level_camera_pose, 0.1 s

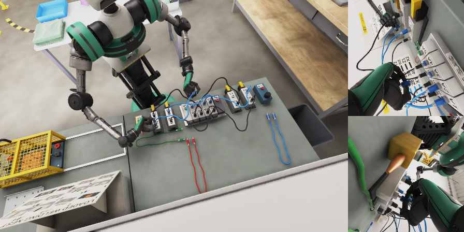R -189 900 416, 96 22 16, -16 1 99, 1, tips 19 34 106, 19 57 107, 7 45 63, -10 43 56, -22 41 51. L 62 845 564, 68 34 -65, 69 1 73, 2, tips 16 -34 106, 18 -57 108, 6 -45 63, -11 -43 56, -22 -42 51. Base. Camera 992, -8 89 45, 100 9 0
R453725354596522516484501599001t500500500i500500500m500500500r500500500l500500500 L515711391568534435569501573002t500500500i500500500m500500500r500500500l500500500 B500500500

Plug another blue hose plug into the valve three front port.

R453726354596522516484501599000t501515492i502486490l501499501 L515711391568534435569501573000t501493497i501508496
